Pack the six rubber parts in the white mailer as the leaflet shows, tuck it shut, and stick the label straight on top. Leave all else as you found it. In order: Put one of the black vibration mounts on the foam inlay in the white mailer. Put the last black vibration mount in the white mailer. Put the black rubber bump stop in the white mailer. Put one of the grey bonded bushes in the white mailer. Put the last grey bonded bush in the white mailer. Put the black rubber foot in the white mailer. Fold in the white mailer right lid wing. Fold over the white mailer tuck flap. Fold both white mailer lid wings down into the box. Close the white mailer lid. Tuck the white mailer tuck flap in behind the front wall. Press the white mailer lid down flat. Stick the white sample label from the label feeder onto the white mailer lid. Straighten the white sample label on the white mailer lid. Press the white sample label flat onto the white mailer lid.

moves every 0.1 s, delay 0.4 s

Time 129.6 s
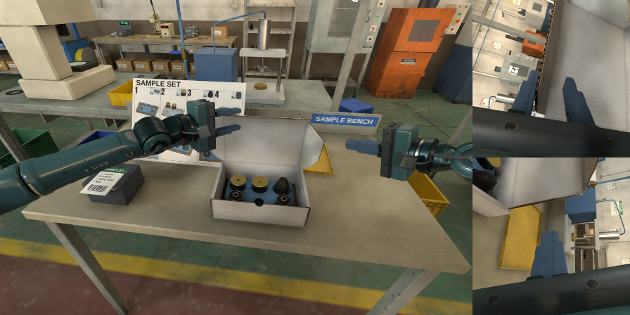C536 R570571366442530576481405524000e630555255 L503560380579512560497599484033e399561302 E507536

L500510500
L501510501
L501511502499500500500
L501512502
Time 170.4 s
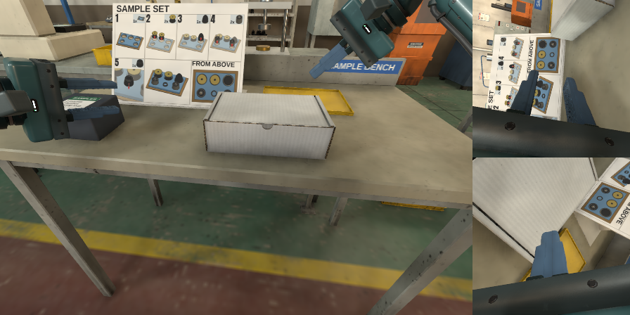C536 R542531371443576532434435537000e595530295 L441536349562522575487598483034e367542244 E507536

L458508504502494497500
L460509504502494497500e503515488
L463509504502495497500
L467509506502496497500
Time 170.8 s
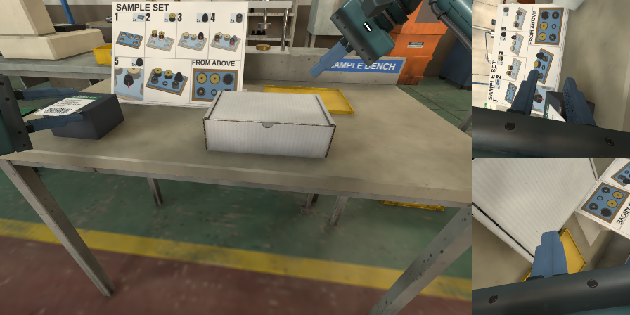C536 R542531371443576532434435537000e595529295 L424539348554518582491598484034e367545233 E507536

L476509508502497498500
L486508509503499499500
L495505506
hold
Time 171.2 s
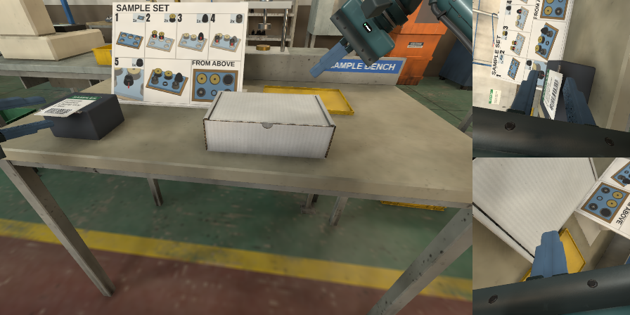C536 R542531371443576532434435537000e595530295 L407542350548513587497599486034e369552229 E507536

L500501500
hold
hold
L500500502
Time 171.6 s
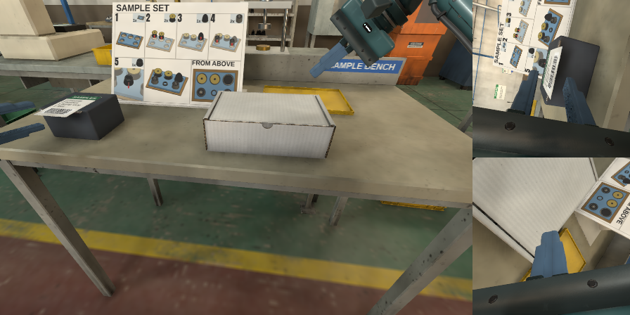C536 R542531371443576532434435537000e595530295 L402545352547510588499599489034e369554230 E507536

L501501505501499500500
L502502508502499500500
L503503509502500500500
L503504511502500500500
L504504511502499500500
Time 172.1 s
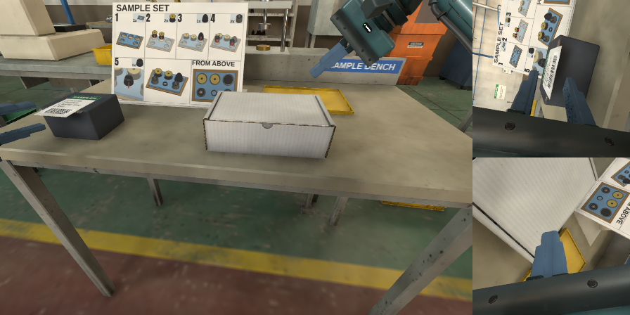C536 R542531371443576532434435537000e595530295 L402546354546509588499600490034e368554231 E507536

L505502510502499500500
L505501509
L504500508
L503501505
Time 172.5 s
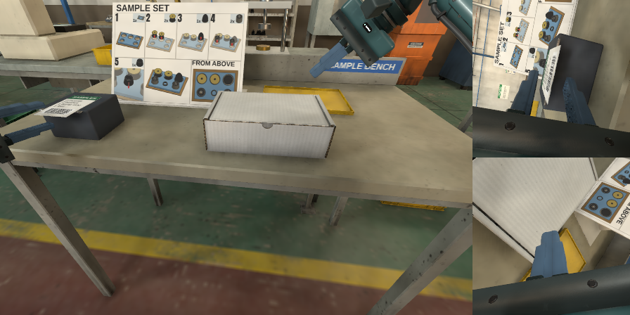C536 R542531371443576532434435537000e595530295 L403547358546507589499600493034e368554235 E507536

hold
L500500501
L500500500500500499466
L500500500
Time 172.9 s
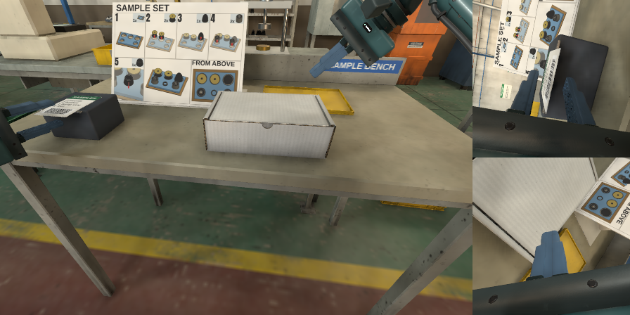C536 R542531371443576532434435537000e595530295 L405547361546506589499600494034e368553238 E507536

hold
hold
hold
hold
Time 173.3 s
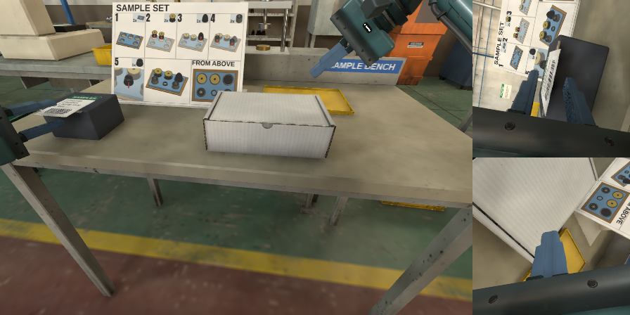C536 R542531371443576532434435537000e595530295 L405547361546506589500600494024e368553238 E507536

hold
hold
L500500500
hold
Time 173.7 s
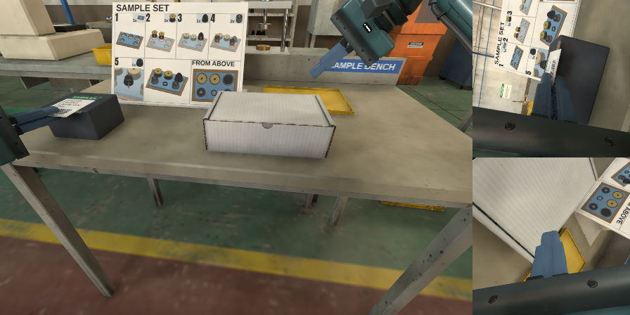C536 R542531371443576532434435537000e595530295 L405547361546506589500600494003e368553238 E507536

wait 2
L500499499
L500497500498500501500
L500495500497501501500
L500493500497500500500
L500491500498500500500
L500500499503500500500
hold
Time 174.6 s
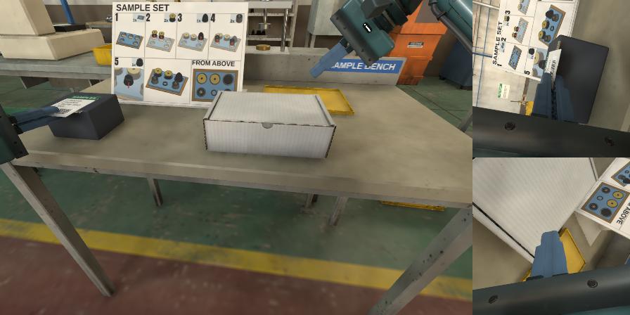C536 R542531371443576532434435537000e595530295 L405547361546509588498600490003e367551238 E507536

hold
hold
hold
hold
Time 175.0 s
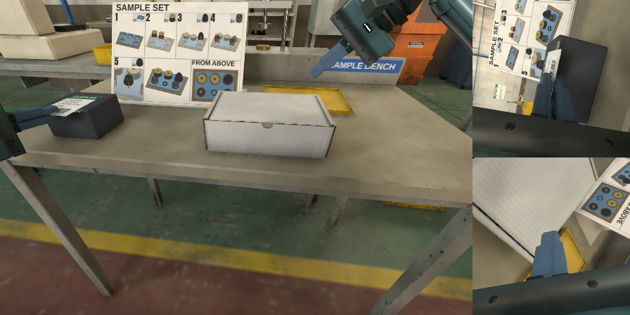C536 R542531371443576532434435537000e595530295 L405547361546508588499600491003e368551238 E507536

L500499499501500499500
L500499498503499499500
L500500497504499499500
L499500495503500499500
L499500493502500499500
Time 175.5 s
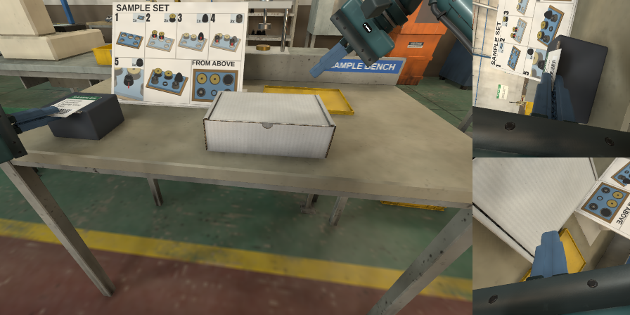C536 R542531371443576532434435537000e595530295 L405547361546508588499600491003e368551238 E507536

L499500491
L500501500
L500501504
hold
